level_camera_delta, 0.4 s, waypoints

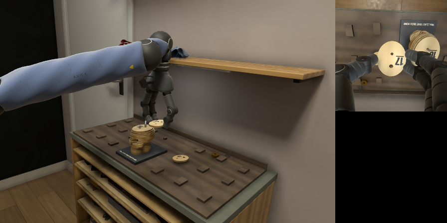R -19 268 803, 1 100 2, -69 0 73, 51, tips 0 -37 176, 15 36 178, -15 37 178. Base. Camera 441, 1 28 96, 100 -4 0

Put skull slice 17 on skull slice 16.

R450496553500497501486t500514496i500490498m500489498 B500500500
